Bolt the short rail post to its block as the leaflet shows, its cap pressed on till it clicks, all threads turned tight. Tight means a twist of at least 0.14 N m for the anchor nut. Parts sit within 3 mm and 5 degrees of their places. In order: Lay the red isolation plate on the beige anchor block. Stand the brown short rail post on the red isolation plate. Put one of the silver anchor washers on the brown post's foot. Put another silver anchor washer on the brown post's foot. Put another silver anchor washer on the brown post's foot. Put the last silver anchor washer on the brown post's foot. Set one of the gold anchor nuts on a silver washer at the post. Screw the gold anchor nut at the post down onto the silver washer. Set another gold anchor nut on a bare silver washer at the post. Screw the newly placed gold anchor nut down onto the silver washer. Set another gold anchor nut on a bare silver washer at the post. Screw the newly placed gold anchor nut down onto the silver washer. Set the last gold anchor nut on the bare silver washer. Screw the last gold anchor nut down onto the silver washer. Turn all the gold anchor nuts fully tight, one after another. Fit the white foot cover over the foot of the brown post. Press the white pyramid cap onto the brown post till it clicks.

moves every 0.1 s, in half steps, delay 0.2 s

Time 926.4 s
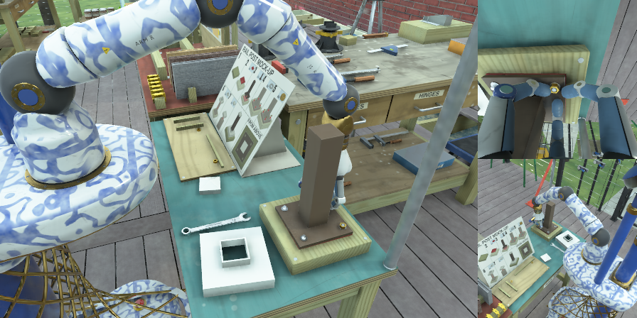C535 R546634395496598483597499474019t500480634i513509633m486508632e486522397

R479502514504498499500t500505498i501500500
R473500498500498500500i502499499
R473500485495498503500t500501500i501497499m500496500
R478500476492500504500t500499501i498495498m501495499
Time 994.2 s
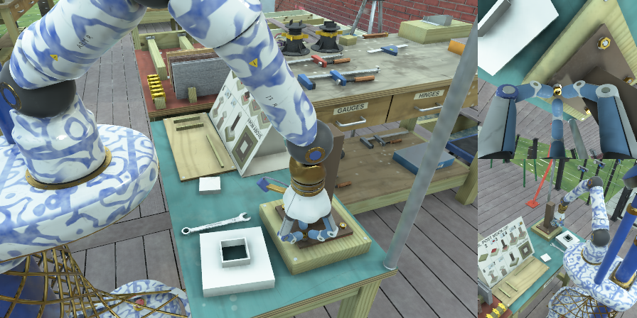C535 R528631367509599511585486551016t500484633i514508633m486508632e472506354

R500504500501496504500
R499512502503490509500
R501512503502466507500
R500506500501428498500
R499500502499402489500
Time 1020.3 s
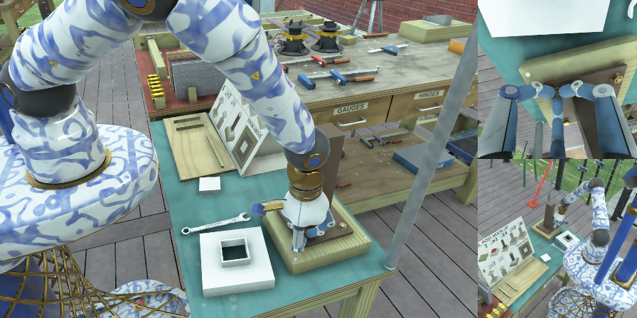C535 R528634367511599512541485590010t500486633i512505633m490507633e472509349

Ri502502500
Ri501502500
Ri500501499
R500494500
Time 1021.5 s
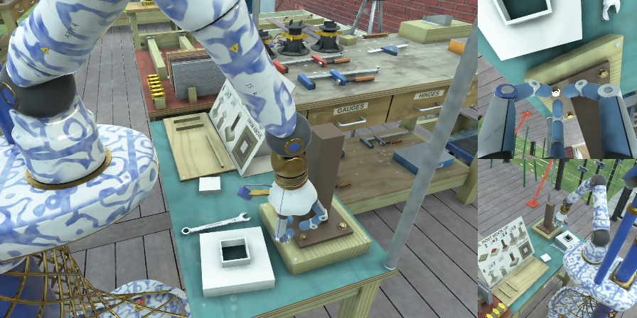C535 R521628369515598510562483576020t500482633i516509633m485509633e467500353

R481502582506584500500
R506506584504572499500
R531514565504552499500
R537520540504530501500
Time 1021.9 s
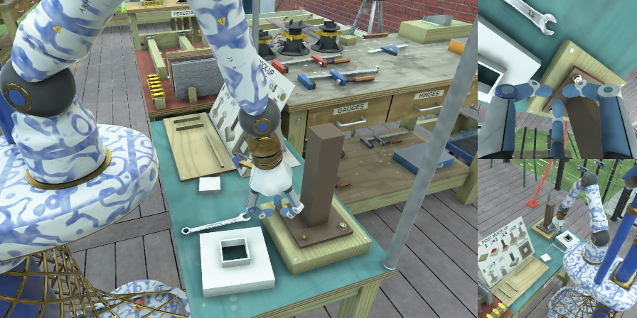C535 R515628384520598505594480527020t500482633i516509633m485509633e468494373

R522522518502512501500
R507520504
R500514500
R501508498
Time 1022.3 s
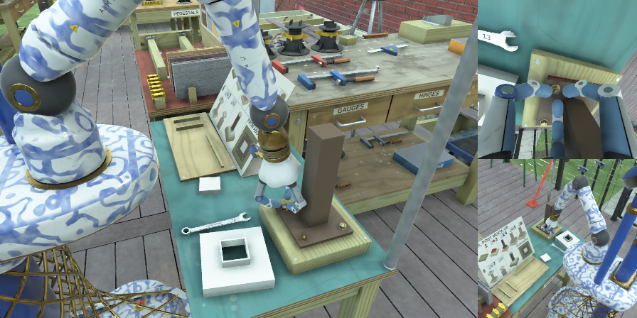C535 R521632391520598503598480507020t500482633i516509633m485509633e472498386

R500504500
hold
hold
hold
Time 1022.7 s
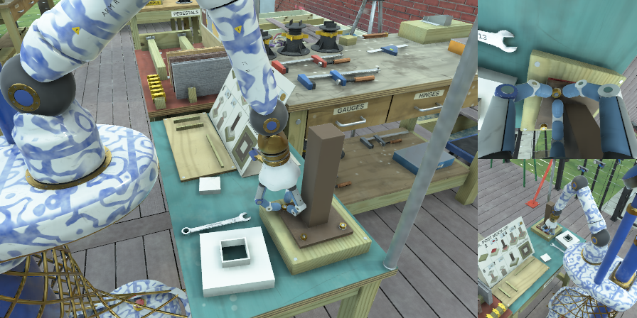C535 R521634391520598503598479508020t500482633i516509633m485509633e474499386

hold
R500498500503526503500
R499498502506552508500
R499500502508564507500
R500502500509564505500
R499500497509562505500
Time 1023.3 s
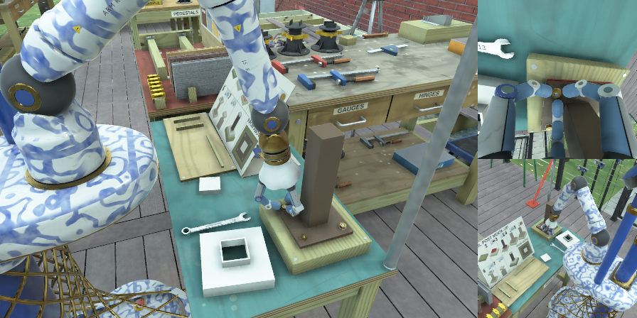C535 R521634391518598502598482490020t500482633i516509633m485509633e474499388

R501500498507558504500
R502500501506538502500
hold
hold
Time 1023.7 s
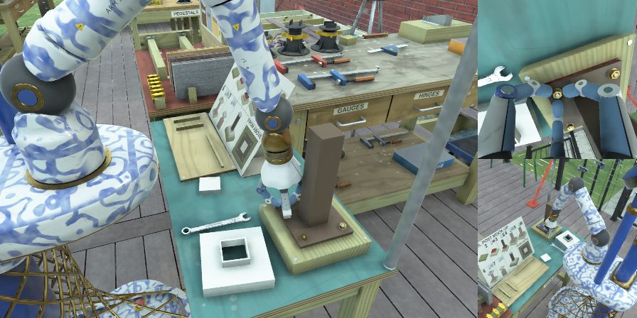C535 R521634391515599501582488443020t500482633i516509633m485509633e474500393

hold
R497500501489500503500t500503500i498499500m502498500
R498500499481500506500t500505500i496498500m504497500
R499500502484500505500t500505500i496498500m504497500
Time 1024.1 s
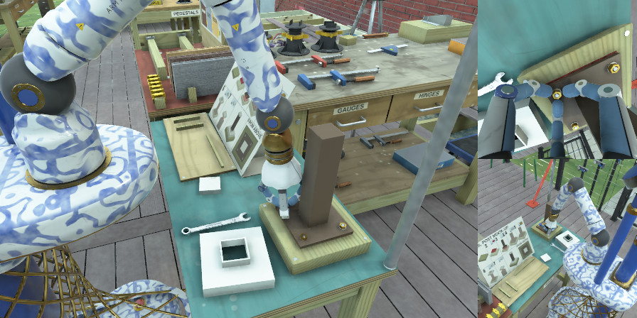C535 R521634391515599501580488441020t500482633i516509633m485509633e474500393

Rt500505500i496498500m505497500
Rt500505500i496498500m501500500
Rt500500499i496497500
Rt500504497i495497497m506497496
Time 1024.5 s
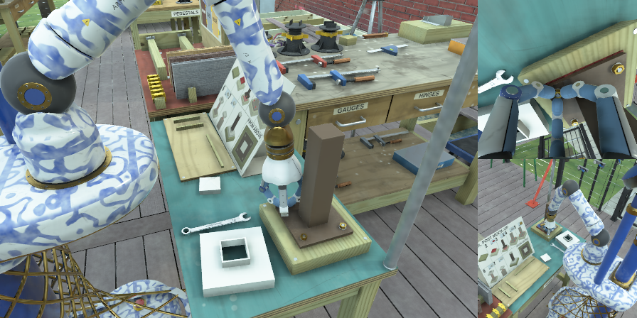C535 R521634391512599492580485442010t500488633i512507633m489507633e473502403

Ri496497496m506496496
hold
Rt500504497i496497496m506496496
Rt500505497i495497496
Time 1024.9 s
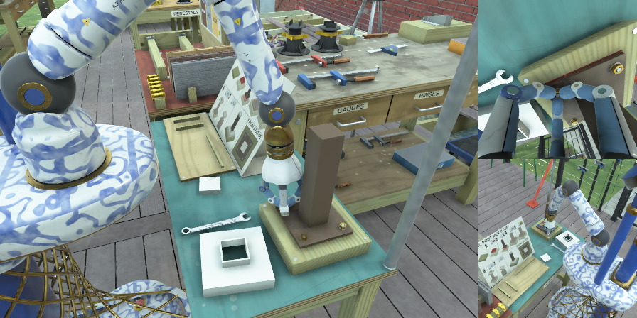C535 R521634391512599492580485442009t500488633i511506633m489507633e473502404

R500500500500506500500m507495495
R500500500503512499500t500506496i493496495m508494494
R500500500503514499500
R500500500502514501500t500507495i492495493m509493493
R502500501502514501500
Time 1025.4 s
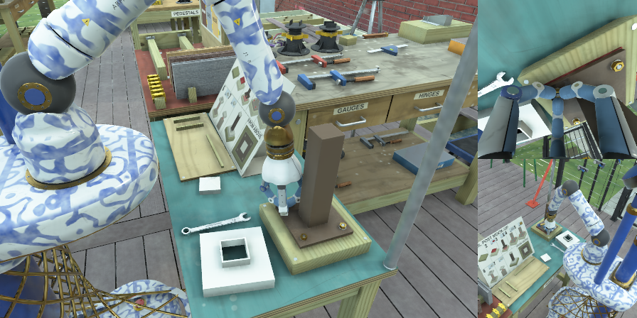C535 R521634391512599492577485438008t500489633i511506633m490507633e473502404

R502500501502512501500t500508494i490495492m509492492
R500502500502512501500
R500502500502514501500t500509494i488495492m510491492
R500500500502514501500i488495491m511491491
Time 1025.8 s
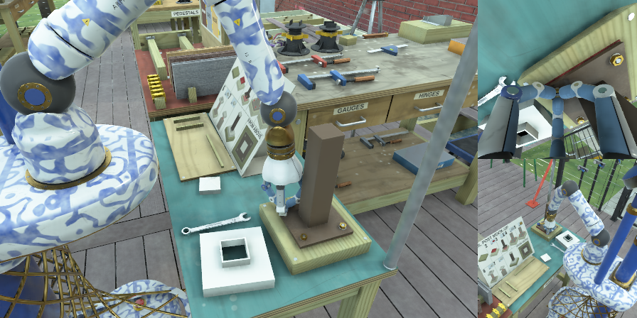C535 R521634391511599492571487430008t500489633i511505632m490507632e473502404

R502500501502514501500t500510493i487495490m511490490
R502502501501518498500
R500502500501520498500t500511492i485494489m512489489
R500502500500516500500
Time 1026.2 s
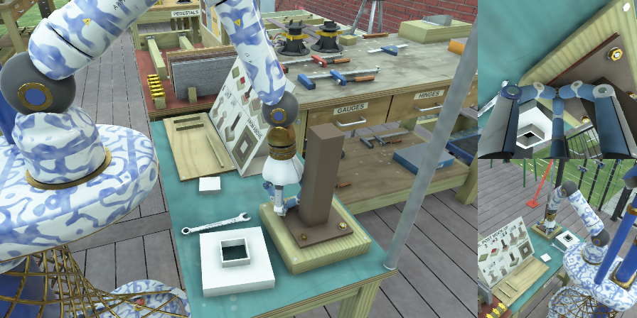C535 R521634391510599492563488423008t500489633i511505632m490507632e473503405

R500500500502512501500i484494488m513488488
R500500500500500500500t500512491i483493487m514488487
hold
Rt500513490i482493485m515487486
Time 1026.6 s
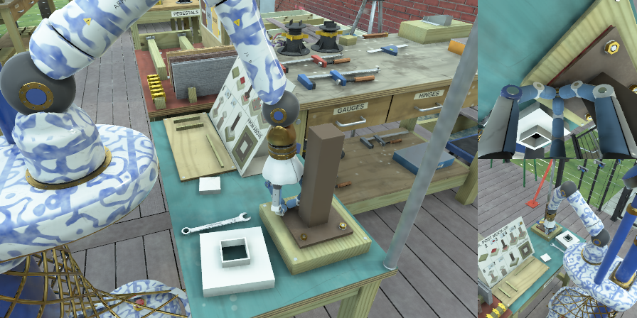C535 R521634391509599492555488417008t500489633i511505632m490507632e473503406

hold
Rt500514489i481492484m516486484
Rm517488484
Rt500507495i490496493m508493493
Rt500499500i499500500m501500500
Ri501500500m499500500
Rt500498500i502501500m498501500
Rt500497500i503502500m497501500
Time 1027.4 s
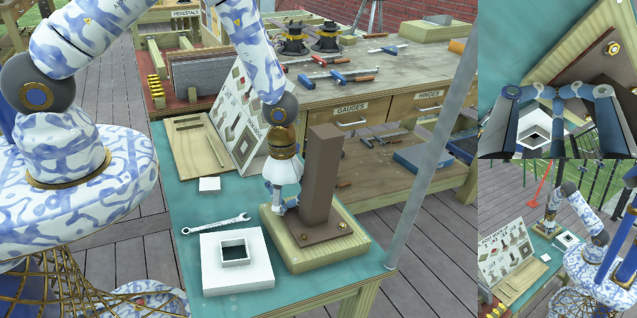C535 R521634391509599492557488418008t500489633i511505632m490507633e473503406

Rt500496500i503502500m496502500
Rt500495500i503502500m496502500
Ri502502500
hold
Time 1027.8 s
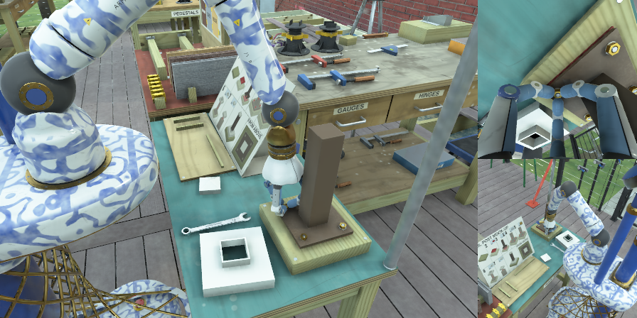C535 R521634391509599492557488418014t500485633i514507632m488508632e473503406

Rm499500500
R500492500i500501500
R500482500
R495476509500496500500
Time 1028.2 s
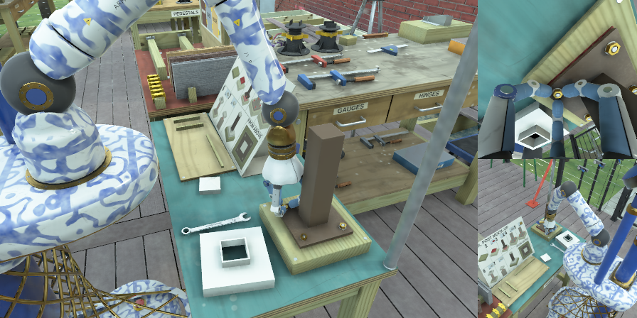C535 R521634391509599492556488418020t500482633i516508632m485509633e473503406

R491472522497488501500
R497476547496468505500
R511486575494442511500
R532496580495422515500
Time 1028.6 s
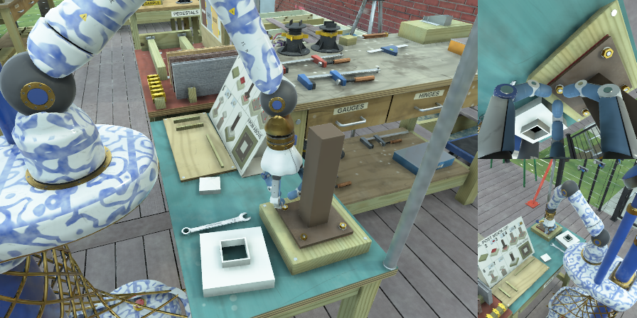C535 R520629394509599492562488422020t500482633i515509632m485509633e469500408

R547500568496414518500
R562500542499414516500
R570500519503416518500
R573502490505416516500
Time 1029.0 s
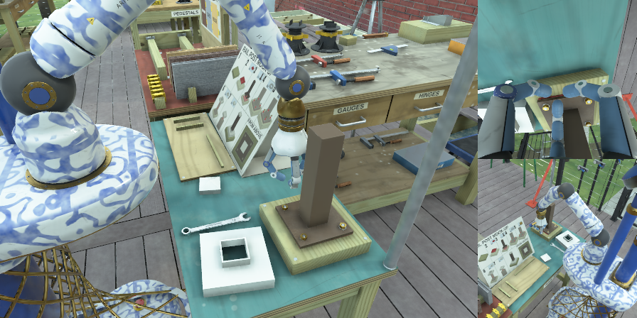C535 R529628410502600491597496475020t500482633i515509632m485509633e472505411

R571506464510418514500
R555510449511430510500
R530516442510450508500
R510520457508472503500
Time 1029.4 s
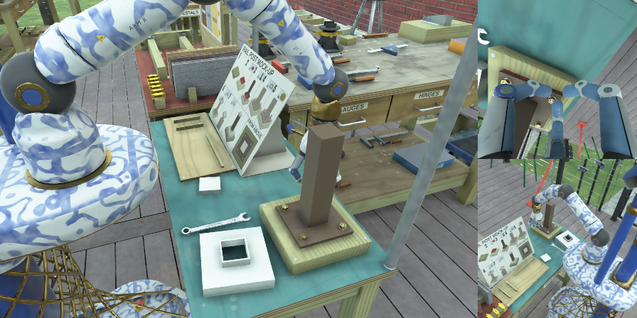C535 R542628406496600495596506527020t500482633i515509632m485509633e481513402

R501524477504488499500
R499520491
R499516497500500500500
hold
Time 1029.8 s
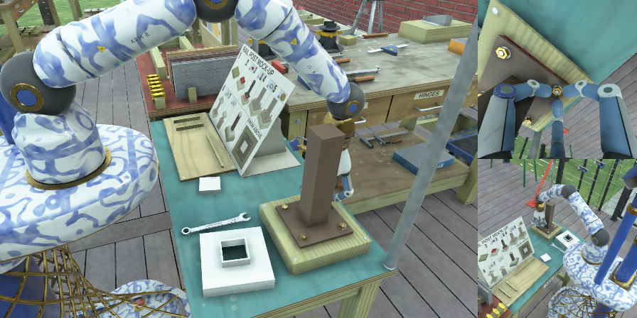C535 R544633398494600498589506545020t500482633i515509632m485509633e485518393

hold
R500500500
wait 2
R498500499498498499500t500501500
R497500501492488499500t500505500i496497500m504497500
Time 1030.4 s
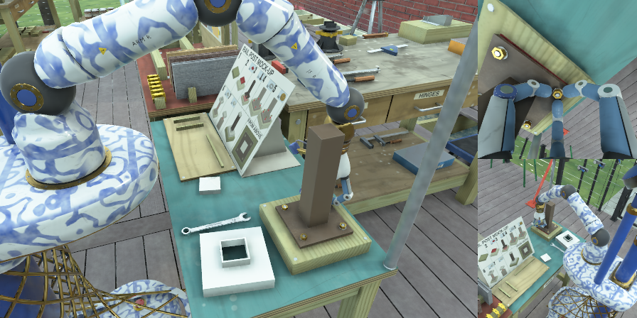C535 R544634398494600498589506544020t500482633i515509632m485509633e486520393

R499498502485478499500t500505500
R499498502489484501500t500505500i496498500m504497500
Rt500504500i496498500m504497500
R500500500t500505500i495498500m504498500
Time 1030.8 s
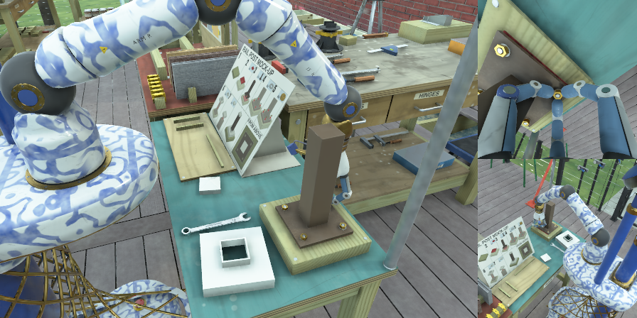C535 R544634398495599491584509553012t500486633i513507633m488507633e485520396

Rt500502498i495497497m504498497
Rt500509493i487492489m513493489
Rt500513489i482490483m518490483
Rt500512491i483491485m516491486
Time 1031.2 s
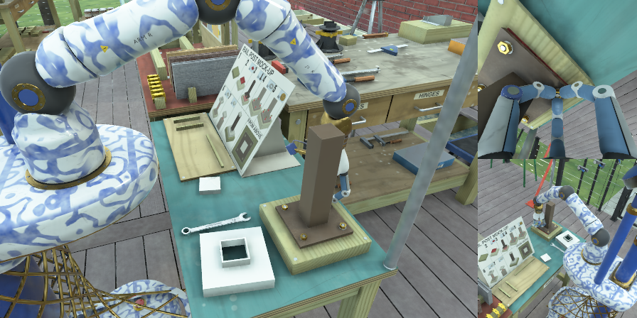C535 R544634398494599490584510553008t500489632i511506633m490506632e485520397

Ri483490484m517491485
R500502500500502500500t500512490i482490483m517490484
R500502500498512499500t500513490i482489482m518490483
R500502500499524497500
R500500500496532499500t500514489i481489481m519489482
R500500500496534499500i480488480
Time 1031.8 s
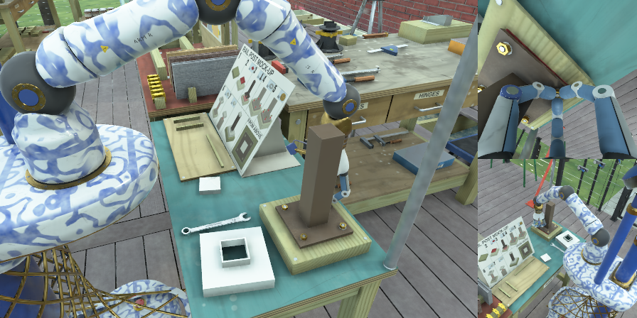C535 R544634398494599490586510550008t500489632i511506633m490506632e485520397

R501500498496534499500m520489481
R501500498494532498500t500515488i479488479m521488480
R501500498494532500500
R501500498494532500500
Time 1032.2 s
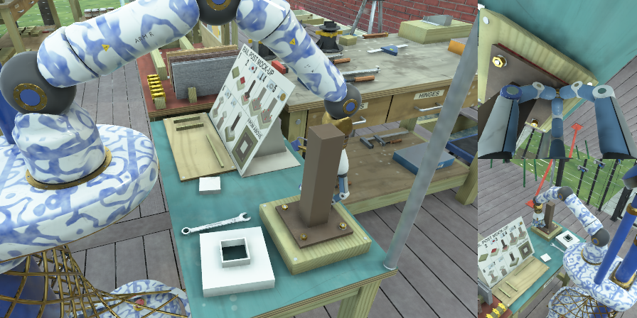C535 R544634398493599490595510529008t500489632i511506633m490506632e485521399

R501500498494532498500
R501500498495532496500
R501500498497532497500
R501500498499532496500i478488478m521488479
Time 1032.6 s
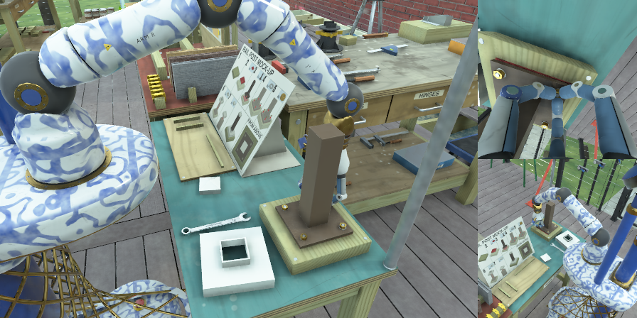C535 R544634398491599488599510505008t500489632i511506633m490506633e485523402

R499500497499534496500
R501500498499534497500
R501500498496532499500
R501500498496530499500
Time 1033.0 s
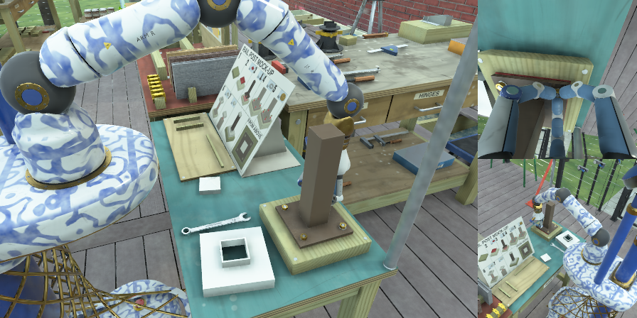C535 R543634398491599489598507482008t500489632i511506633m490506633e485523403

R501500498496524499500
R501500498497518501500
R501500498497512501500
R500500500500500500500
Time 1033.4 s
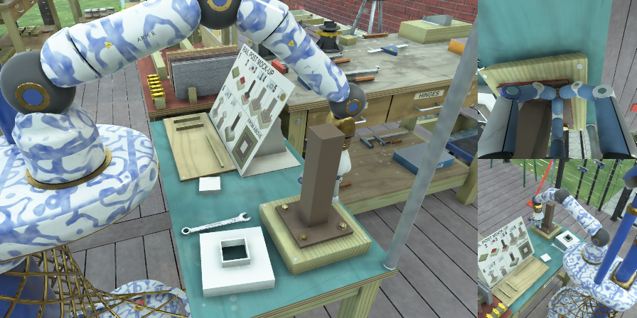C535 R543634398489599490592506462008t500489632i511506633m490506633e485524404

hold
hold
hold
hold
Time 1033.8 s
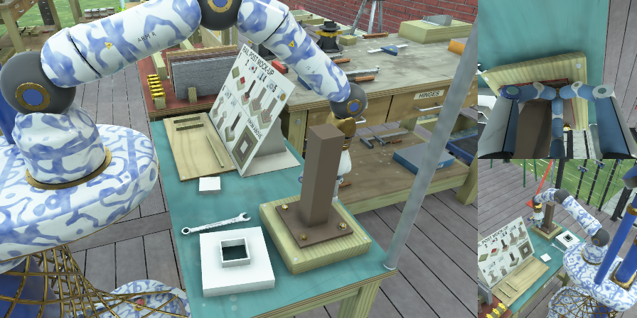C535 R543634398488599490591507459008t500489632i511506633m490506633e485524404

Rt500514489i479488478m520489480
Rt500507495i489493491m511494491
Rt500499500i499500500m501500500
Ri501500500m499500500
Rt500498500i502501500m498501500
Rt500497500i502502500m497502500
Rt500496500i503502500m496502500
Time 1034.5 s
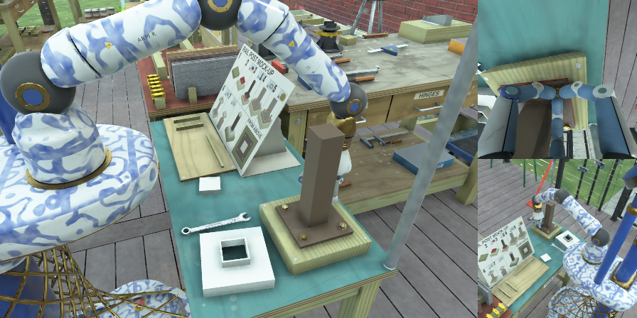C535 R544634398488599490591506459009t500488632i512506633m490506633e485524404

Rt500496500i503502500m496503500
Rm497502500
hold
hold
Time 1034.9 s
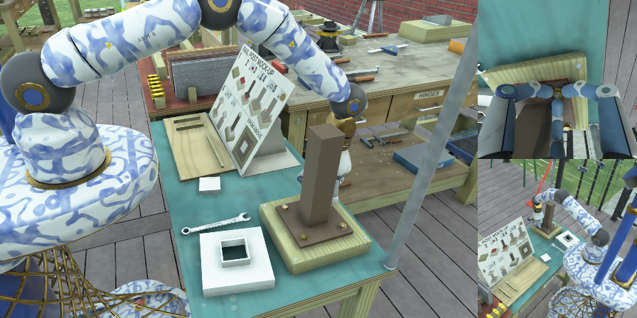C535 R543634398488599489591506459018t500483632i515508633m486508633e485524404

R500492500
R500482500
R511474504500504500500
R529472508497512501500
R546478488496532501500
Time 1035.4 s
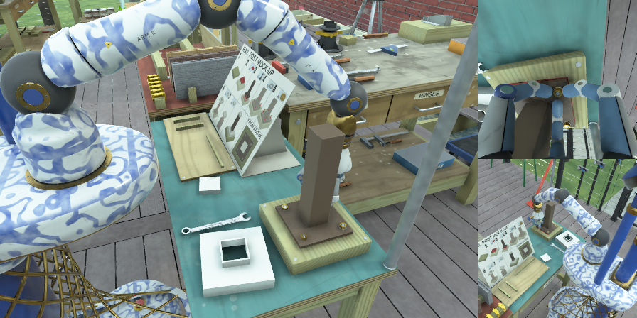C535 R544632398488599490591506459019t500483632i515509633m484509633e485523404

R559488456494560500500
R552494431492578497500
R535498421491584497500
R510500425491584497500
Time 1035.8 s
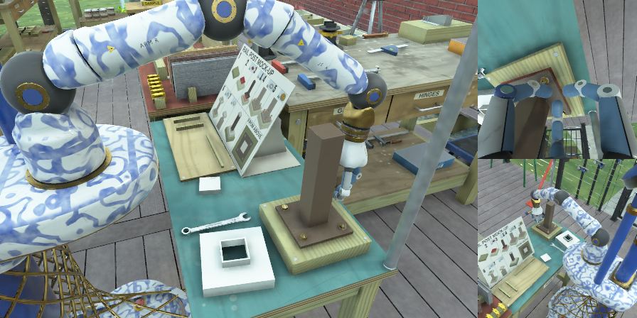C535 R552628395486598490579505439019t500483632i515509633m484509633e488531402

R490504434490584499500
R477510448492574497500
R470516465494560498500
R473518479496542499500
